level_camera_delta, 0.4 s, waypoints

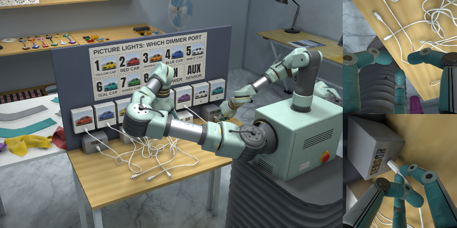R 256 887 1623, -38 78 49, 30 61 -74, 15, tips 0 28 101, 9 3 147, -8 3 147. L -35 716 1227, -1 100 0, -49 0 87, 28, tips 0 22 132, 19 -11 132, -19 -11 132. Base. Camera 924, 0 47 88, 100 0 0

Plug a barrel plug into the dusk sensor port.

R497499507500500500486t500500499i491498496m508498496 L500501501500500500501t500500500i500500500m500500500 B500500500
